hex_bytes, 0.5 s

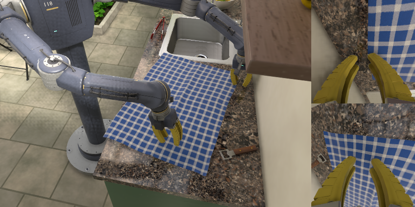R 60 791 542, 27 96 -12, -87 29 40, 40. L 433 828 916, 14 99 -6, -90 15 41, 26. Camera 837, 0 73 68, 100 0 0

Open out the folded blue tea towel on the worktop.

8007FF800800800800A4378C8476E47797FF8019F8
